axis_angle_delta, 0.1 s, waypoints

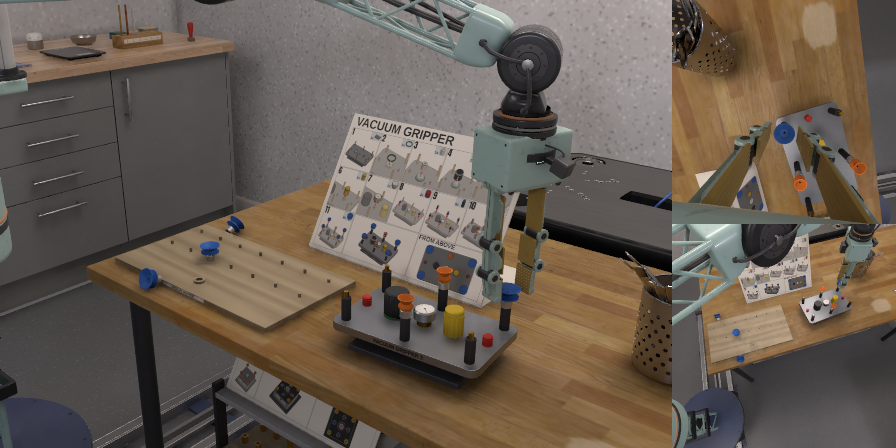R 1041 444 135, 0 0 -100, -34 -94 0, 52. Base. Camera 1532 -523 650, -61 70 -37, 75 66 0

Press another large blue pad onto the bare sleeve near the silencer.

position: 0.0 0.0 2.0; rotation: 0.47 -0.66 -0.58 0.1
base: 0.0 0.0 0.0
